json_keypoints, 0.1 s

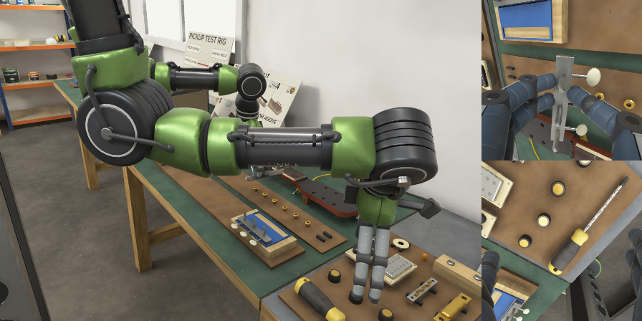R 425 -441 130, 0 0 -100, -72 -69 0, 126, tips 0 -75 146, 12 74 147, -12 74 147. L 484 -55 105, -1 -51 -86, 4 86 -51, 10, tips 0 14 144, 12 -13 146, -12 -13 147. Base. Camera 13 -708 505, 49 77 -42, 85 -53 2
{"right": {"points": [425.3, -441.1, 249.7, 477.6, -390.7, 129.5, 371.9, -491.5, 130.0], "thumb": [0.0, -74.9, 145.6], "index": [11.5, 73.7, 146.7], "middle": [-11.5, 73.7, 146.7]}, "left": {"points": [485.8, 6.1, 207.7, 484.8, -42.5, 96.9, 483.6, -68.3, 112.3], "thumb": [0.0, 13.8, 144.3], "index": [11.5, -13.4, 146.1], "middle": [-11.5, -13.2, 146.6]}, "base": [0.0, 0.0, 0.000]}

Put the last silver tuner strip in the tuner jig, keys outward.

{"right": {"points": [425.2, -441.1, 249.6, 477.5, -390.8, 129.4, 371.7, -491.6, 129.9], "thumb": [0.0, -74.8, 145.6], "index": [11.5, 73.6, 146.8], "middle": [-11.5, 73.6, 146.8]}, "left": {"points": [485.8, -30.7, 210.5, 471.5, -78.6, 100.9, 463.9, -94.3, 110.6], "thumb": [0.0, -5.4, 135.8], "index": [11.5, 1.8, 139.1], "middle": [-11.5, 3.0, 139.4]}}
